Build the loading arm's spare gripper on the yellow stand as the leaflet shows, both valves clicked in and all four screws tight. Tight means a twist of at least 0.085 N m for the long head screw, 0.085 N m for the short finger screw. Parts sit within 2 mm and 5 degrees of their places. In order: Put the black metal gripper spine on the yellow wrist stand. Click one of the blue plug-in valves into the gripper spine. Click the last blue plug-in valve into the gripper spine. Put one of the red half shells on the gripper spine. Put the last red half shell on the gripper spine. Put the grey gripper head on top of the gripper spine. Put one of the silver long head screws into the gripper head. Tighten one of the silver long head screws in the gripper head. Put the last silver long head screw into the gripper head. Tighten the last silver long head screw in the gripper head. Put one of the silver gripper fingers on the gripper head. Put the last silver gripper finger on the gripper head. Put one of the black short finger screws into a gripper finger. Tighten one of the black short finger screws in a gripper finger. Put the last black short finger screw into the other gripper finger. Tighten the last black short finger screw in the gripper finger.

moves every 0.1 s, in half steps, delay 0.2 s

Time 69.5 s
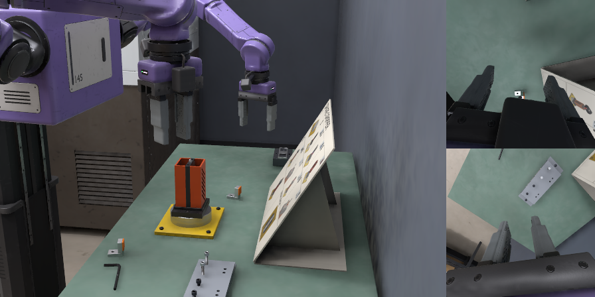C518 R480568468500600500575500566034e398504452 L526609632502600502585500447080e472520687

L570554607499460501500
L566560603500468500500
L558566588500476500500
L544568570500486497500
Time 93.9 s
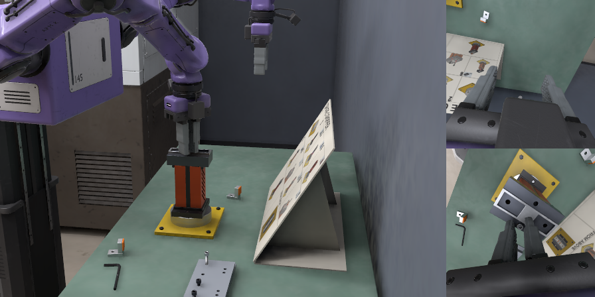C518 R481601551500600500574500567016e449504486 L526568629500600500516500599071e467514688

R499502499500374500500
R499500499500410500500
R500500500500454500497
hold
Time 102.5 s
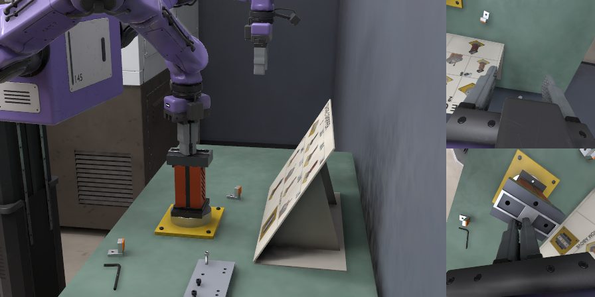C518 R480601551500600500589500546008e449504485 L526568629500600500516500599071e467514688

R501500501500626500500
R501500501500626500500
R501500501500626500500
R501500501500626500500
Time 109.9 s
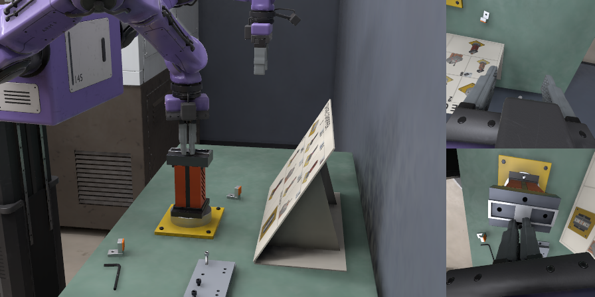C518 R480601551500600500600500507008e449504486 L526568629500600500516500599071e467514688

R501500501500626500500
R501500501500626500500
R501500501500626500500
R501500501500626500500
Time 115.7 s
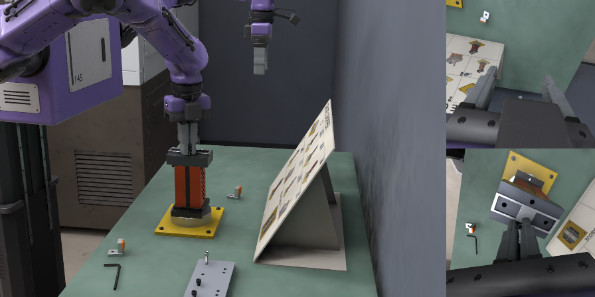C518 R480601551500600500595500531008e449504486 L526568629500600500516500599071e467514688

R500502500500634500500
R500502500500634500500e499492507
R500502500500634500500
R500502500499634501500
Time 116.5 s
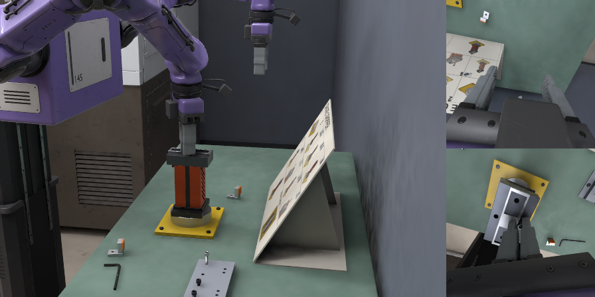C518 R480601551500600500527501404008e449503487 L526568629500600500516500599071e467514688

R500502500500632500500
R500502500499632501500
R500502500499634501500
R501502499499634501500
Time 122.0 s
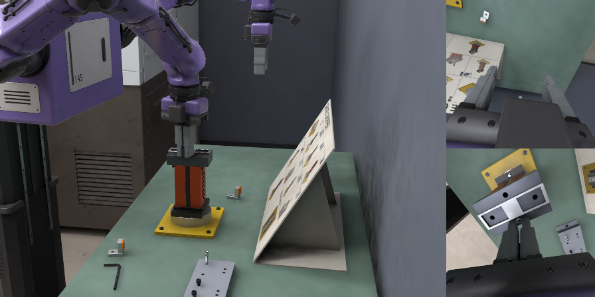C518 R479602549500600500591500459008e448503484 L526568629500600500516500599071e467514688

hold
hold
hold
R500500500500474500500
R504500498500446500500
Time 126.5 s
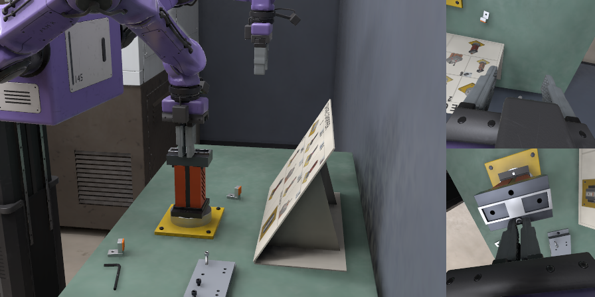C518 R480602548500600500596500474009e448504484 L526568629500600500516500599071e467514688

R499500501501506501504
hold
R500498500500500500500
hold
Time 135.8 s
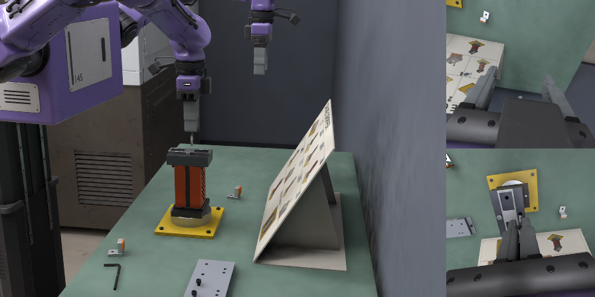C518 R482590561500600500510500599008e450500492 L526568629500600500516500599071e467514688

R499516501
R500514500
R500512500
hold
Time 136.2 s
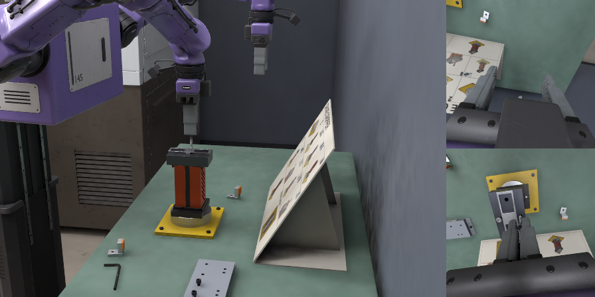C518 R482593561500600500510500599008e450501493 L526568629500600500516500599071e467514688

hold
hold
R500508500
R500518500
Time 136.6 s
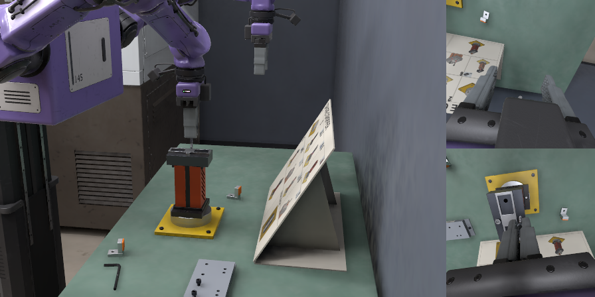C518 R482594561500600500510500599008e451502493 L526568629500600500516500599071e467514688

R500524500
R500524500
R500520500
R499518499
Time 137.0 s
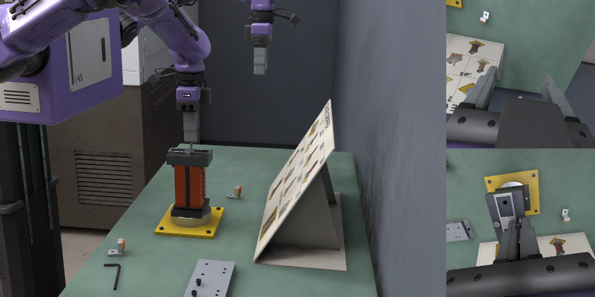C518 R482597561500600500510500599008e452503493 L526568629500600500516500599071e467514688

R499514499
R500512500
R500506500
hold
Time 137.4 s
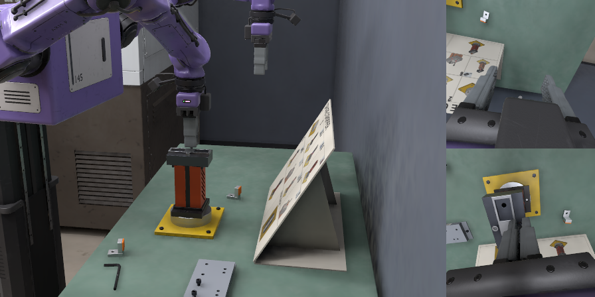C518 R482600561500600500510500599008e453504494 L526568629500600500516500599071e467514688

hold
R499502501500544500507
R499502501500588500500e499494504
R499502501500620500500
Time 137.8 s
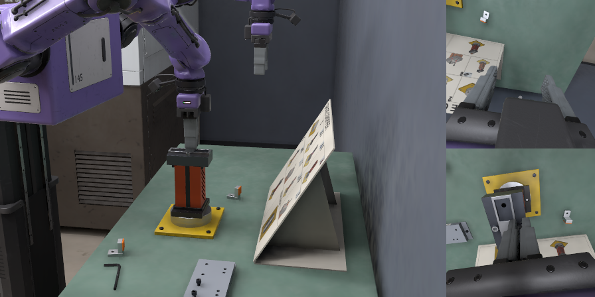C518 R482601561500600500511500599008e453505494 L526568629500600500516500599071e467514688

R499502501500628500500
R499502501500630500500
R499500501501630501500e497492506
R500500500501630501500
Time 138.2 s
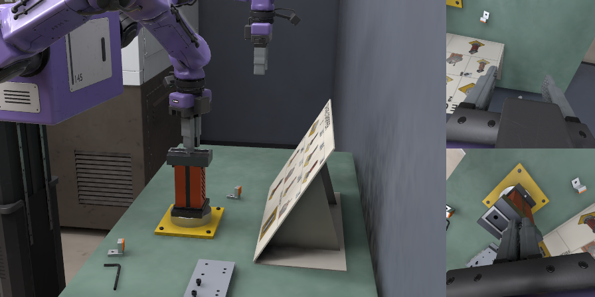C518 R482601561500600500571500570008e453504495 L526568629500600500516500599071e467514688

R500500500500630500500
R500500500500630500500
R500500500500630500500e496490510
R500500500500630500500
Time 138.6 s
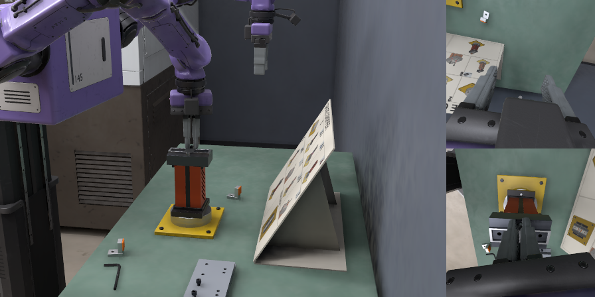C518 R482601561500600500600500499008e452503495 L526568629500600500516500599071e467514688

R500500500500630500500
R500500500500630500500
R500500500500630500500
R500500500500630500500e495484514
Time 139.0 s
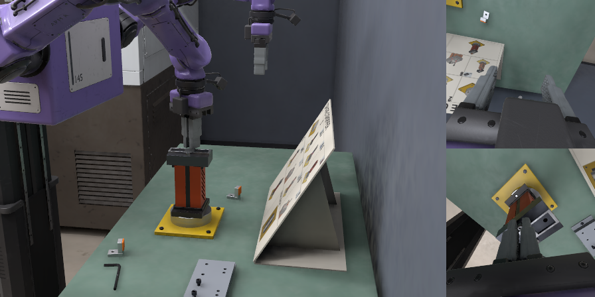C518 R482601561500600500570500428008e452501497 L526568629500600500516500599071e467514688

R500500500500628500500
R499500501500628500500
R499500501499628501500
R499500501499630501500e491484519
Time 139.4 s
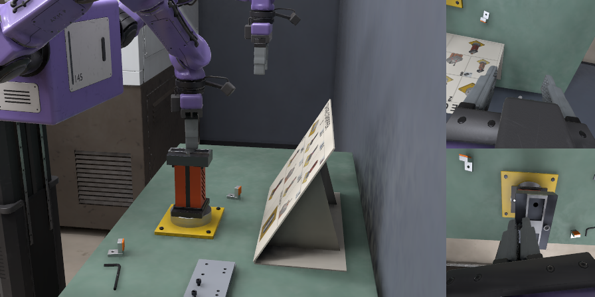C518 R482601561500600501499501400008e451499499 L526568629500600500516500599071e467514688

R499500501500630500500
R499500501500630500500
R499500501500630500500
R499500501500630500500e490480523
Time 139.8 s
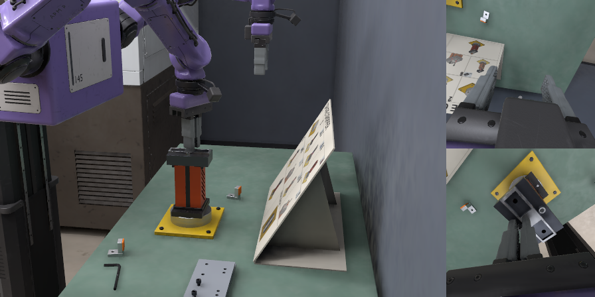C518 R482601561500600500429500430008e450496502 L526568629500600500516500599071e467514688

R499500501500630500500
R499500501500630500500
R499500501500622500500e487478529
R499500501500586500500
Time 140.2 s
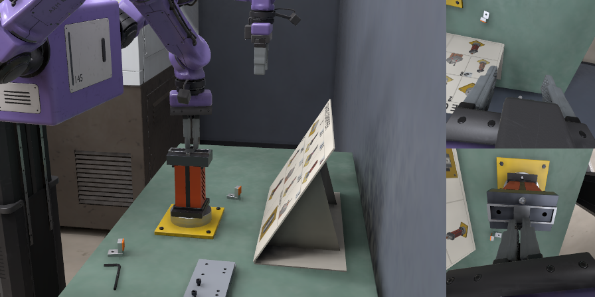C518 R482601561500600500400500501008e448493505 L526568629500600500516500599071e467514688

R499500501500544500510
R499500501500514500508
hold
hold
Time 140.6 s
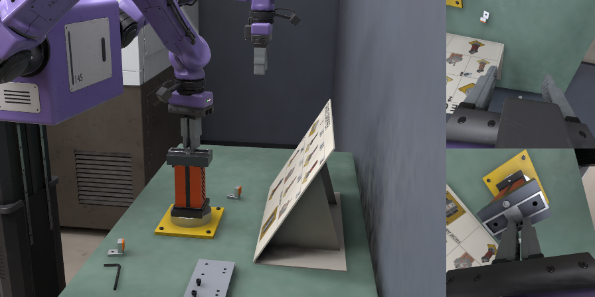C518 R482601561500600500412500547018e446490509 L526568629500600500516500599071e467514688

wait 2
R501498499501454501500
R501498499501410501500
R503498497500376500500
R503498497500368500500e512518475
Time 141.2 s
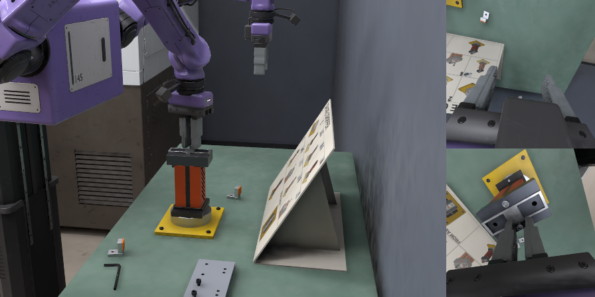C518 R482601561500600500409500542016e447490509 L526568629500600500516500599071e467514688

R501500499500366500500
R500500500500366500500
R499500501500366500500
R499500501500366500500
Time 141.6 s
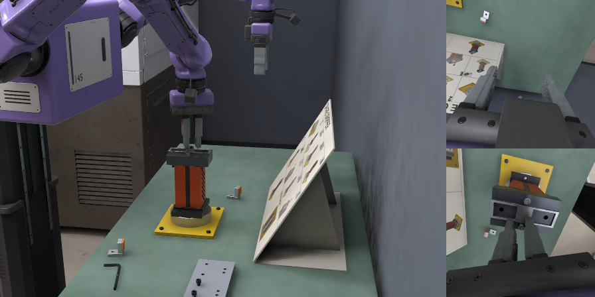C518 R482600561500600500405500467016e449494504 L526568629500600500516500599071e467514688

R500500500501368499500e505514486
R500502500501368499500
R500500500501366499500
R500500500500366500500
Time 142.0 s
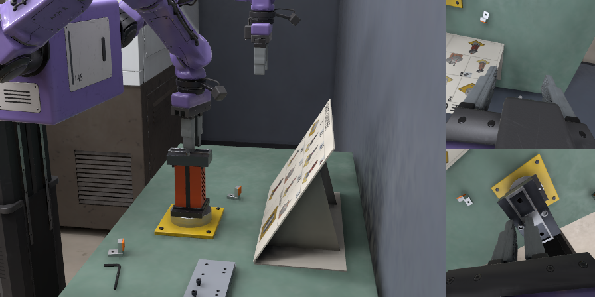C518 R482601561500600500458500409016e451498500 L526568629500600500516500599071e467514688

R499500499500366500500
R500500500500366500500e504510493
R500500500500366500500
R500500500500366500500
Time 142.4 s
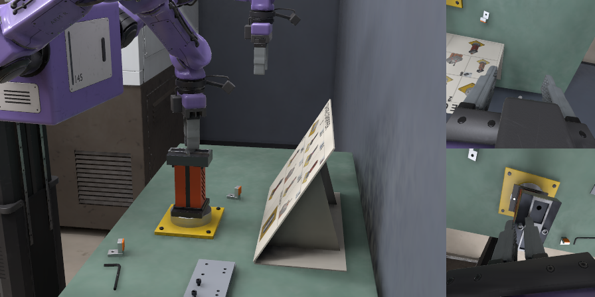C518 R482601561500600500537500407016e452500497 L526568629500600500516500599071e467514688

R499500499500366500500
R500500500500366500500
R500500500500366500500e503506494
R500500500500368500500
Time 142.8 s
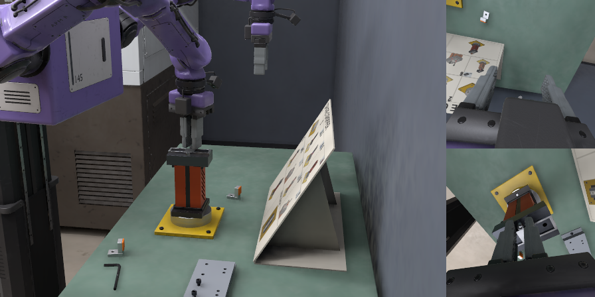C518 R482601561500600500593500463016e452502496 L526568629500600500516500599071e467514688

R500500500500368500500
R500500500500366500500
R500500500500366500500
R499500499500366500500e500504497
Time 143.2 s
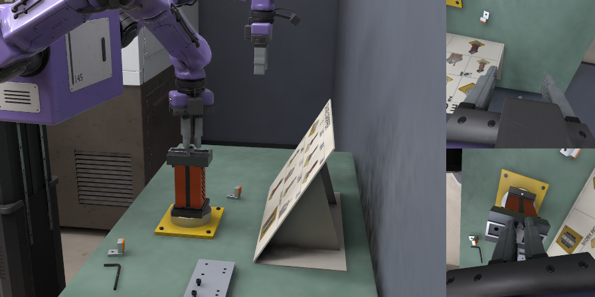C518 R482601561500600500591500541016e453503495 L526568629500600500516500599071e467514688

R499502499500366500500
R500502500500374500500
R500502500500412500500
R500500500500454500497
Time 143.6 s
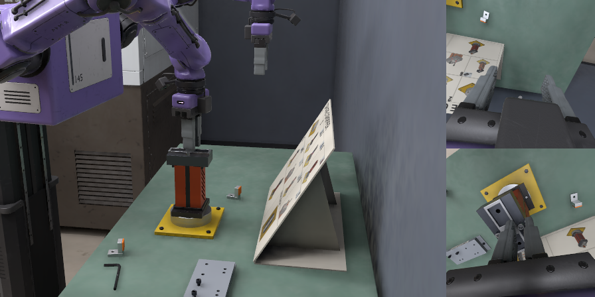C518 R482601561500600500533500594016e453505494 L526568629500600500516500599071e467514688

R500500500
R500500500500498500497
hold
R500500500500500500497
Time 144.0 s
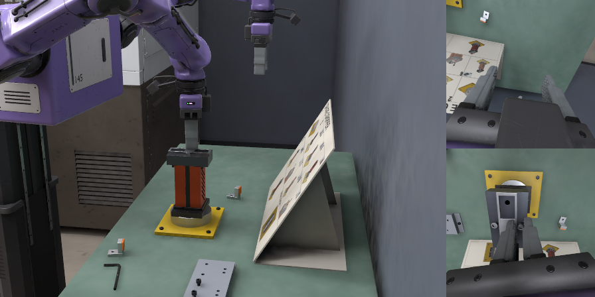C518 R482601561500600500494500600013e453505493 L526568629500600500516500599071e467514688

hold
R500500500500508500500
R500500500500544500500
R500500500500584500500e499494504
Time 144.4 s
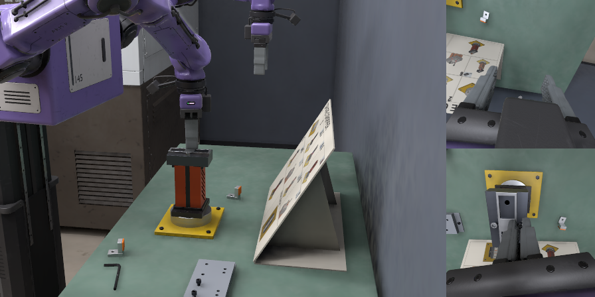C518 R482601561500600500494500600008e453505493 L526568629500600500516500599071e467514688

R500500500500614500500
R500500500500626500500
R500500500500628500500e497492506
R500500500500628500500
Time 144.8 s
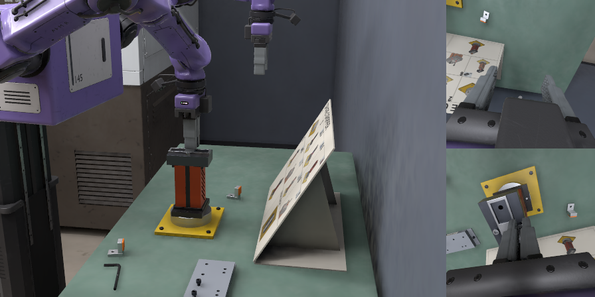C518 R482601561500600500533500594008e453505494 L526568629500600500516500599071e467514688

R500500500500628500500
R500500500500628500500
R500500500500628500500e497490506
R500500500500628500500
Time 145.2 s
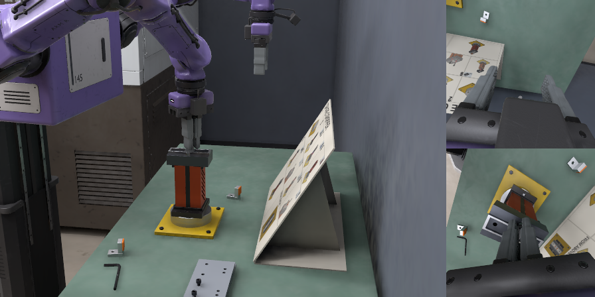C518 R482601561500600500590500544008e453504495 L526568629500600500516500599071e467514688

R500500500500628500500
R500500500500628500500
R501500501500628500500e495488509
R503500500499628499500
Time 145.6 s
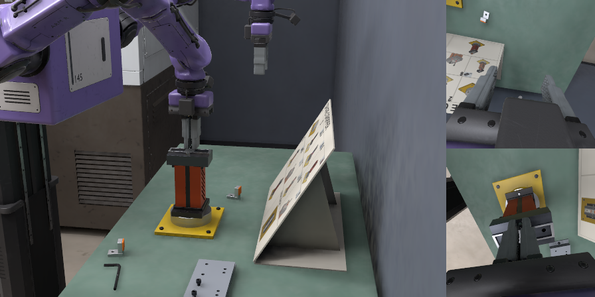C518 R482601561499600500595500469008e452502496 L526568629500600500516500599071e467514688

R503500500499628499500
R501500499499628499500
R500500500500628500500
R501500499500628500500e494484513
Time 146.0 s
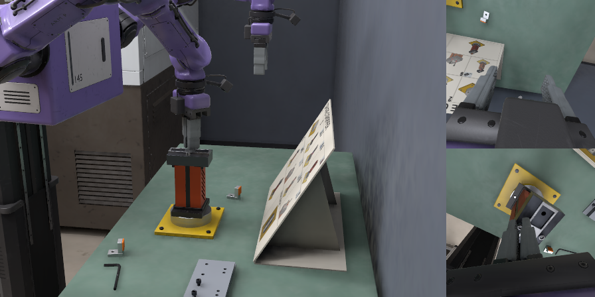C518 R482601561500600500546500411008e452501497 L526568629500600500516500599071e467514688

R501500499500628500500
R501500499500628500500
R501500499500628500500
R501500499500628500500e492482520
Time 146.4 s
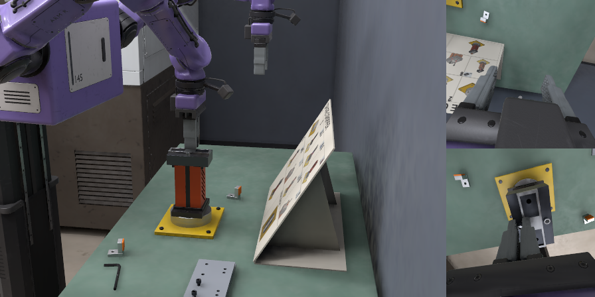C518 R482601561500600500471500404008e451498499 L526568629500600500516500599071e467514688

R501500499500628500500
R501500499499630501500
R501500499499630501500
R501500499499622501500
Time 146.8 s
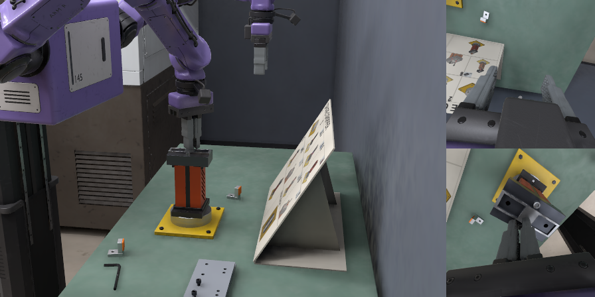C518 R482601561500600501412500452008e450495502 L526568629500600500516500599071e467514688

R501500499499584499500
R501500499499544499508
hold
R501500499500502500500
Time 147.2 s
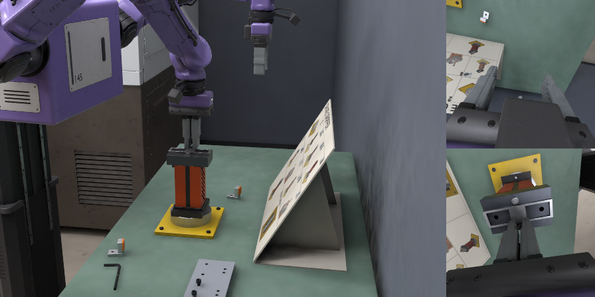C518 R482601561500600500402500521008e448493505 L526568629500600500516500599071e467514688

hold
hold
hold
R497498500500454500500e501502496
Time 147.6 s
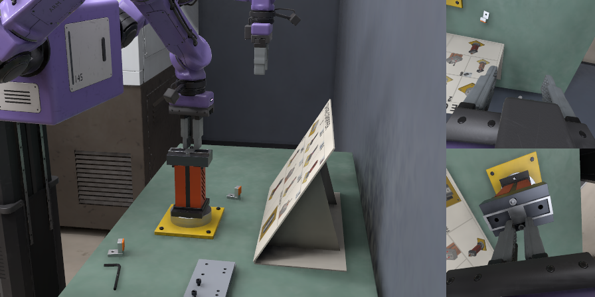C518 R482601561500600500404500527016e448493506 L526568629500600500516500599071e467514688

R497498500500410500500
R497498500500376500500
R500498500500368500500
R501498499500368500500
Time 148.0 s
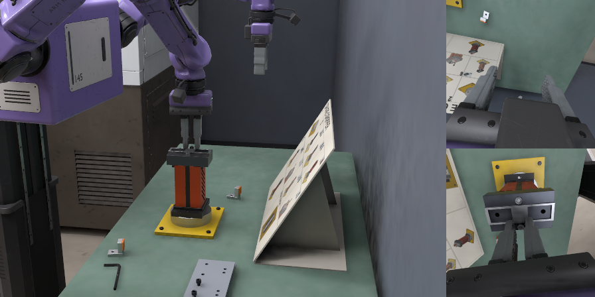C518 R482601561500600500400500495016e448493505 L526568629500600500516500599071e467514688

R500498500500366500500e508516483
R500500500500366500500
R499500501500366500500
R500500500500368500500
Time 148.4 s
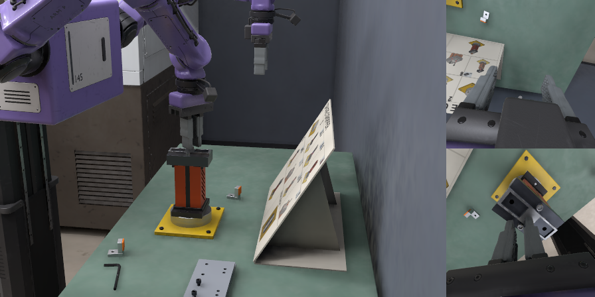C518 R482601561500600500434500425016e450497501 L526568629500600500516500599071e467514688

R500500500500368500500e504512490
R500500500500366500500
R500500500500366500500
R500500500500366500500
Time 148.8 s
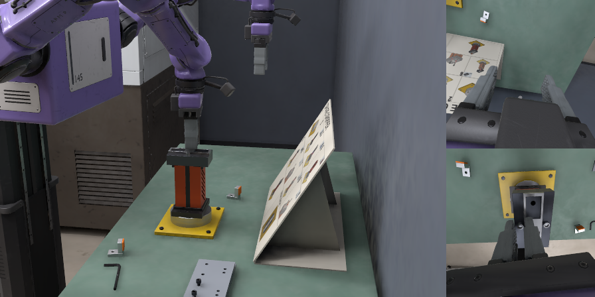C518 R482601561500600500509500400016e451499498 L526568629500600500516500599071e467514688

R499500499500366500500e504510493
R500500500500366500500
R500500500501366501500
R500500500501368501500
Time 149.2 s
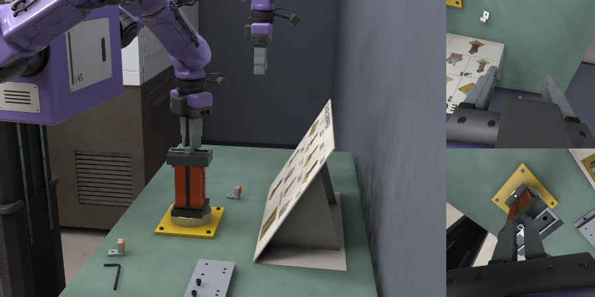C518 R482601561500600500578500438016e452502496 L526568629500600500516500599071e467514688

R500500500500368500500e503506494
R500500500500366500500
R500500500500366500500
R500500500500366500500
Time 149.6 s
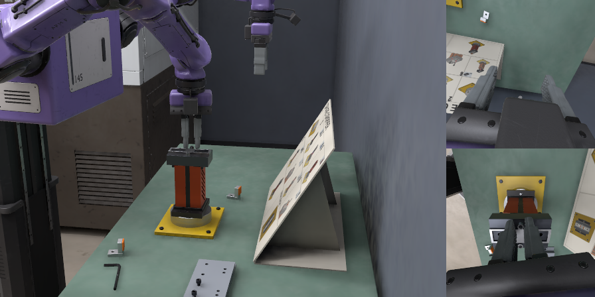C518 R482601561500600500599500513016e453503495 L526568629500600500516500599071e467514688

R499500499500366500500
R499500499500366500500e500504497
R500502500500366500500
R500502500500368500500
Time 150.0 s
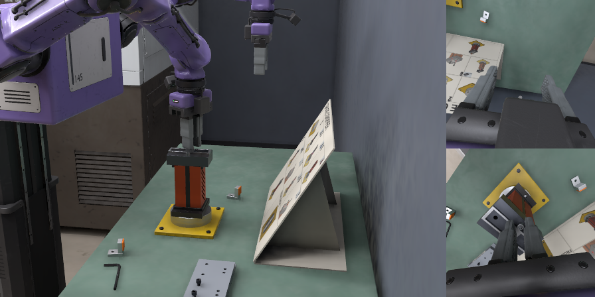C518 R482601561500600500558500581016e453504494 L526568629500600500516500599071e467514688

R500502500500374500500
R500500500500412500500
R500500500500454500500
hold
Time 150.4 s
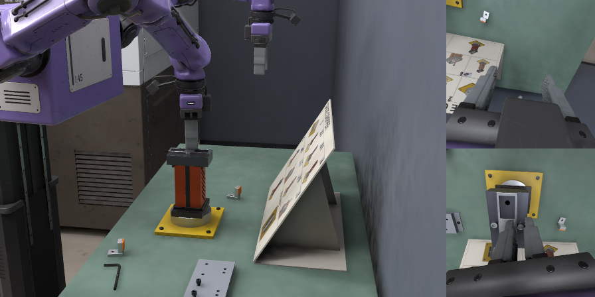C518 R482601561500600500485500599016e453506493 L526568629500600500516500599071e467514688

hold
hold
R499500499500500500497
hold
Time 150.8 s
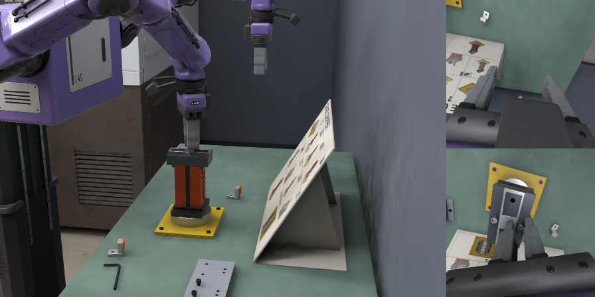C518 R482601561500600500473500596016e453506493 L526568629500600500516500599071e467514688

R500500500500500500497
R500500500
R500500500500500500497
hold
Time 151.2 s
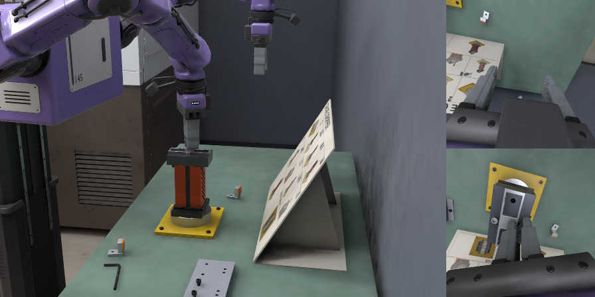C518 R482601561500600500473500596010e453506493 L526568629500600500516500599071e467514688

R500500500500508500500
R500500500500544500500e499494504
R500500500500584500500
R500500500500614500500
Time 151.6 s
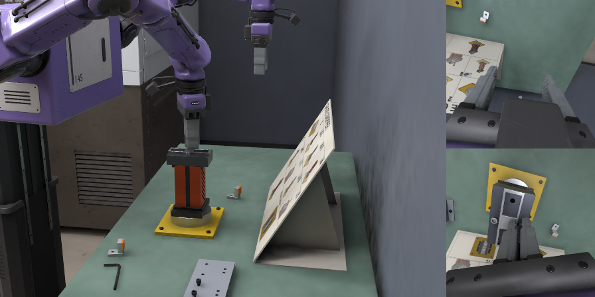C518 R482601561500600500476500597008e453506493 L526568629500600500516500599071e467514688

R500500500500626500500
R500500500500628500500e497492506
R500500500500628500500
R500500500500628500500
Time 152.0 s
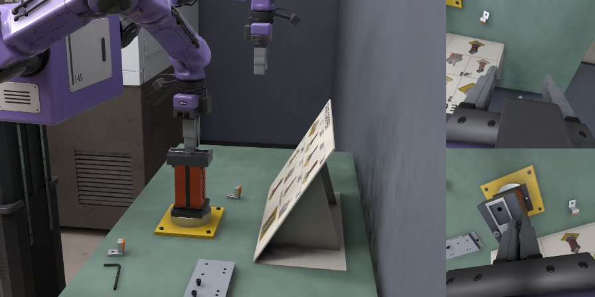C518 R482601561500600500540500591008e453505494 L526568629500600500516500599071e467514688

R500500500500628500500
R500500500500630500500e497492506
R500500500500630500500
R500500500500628500500
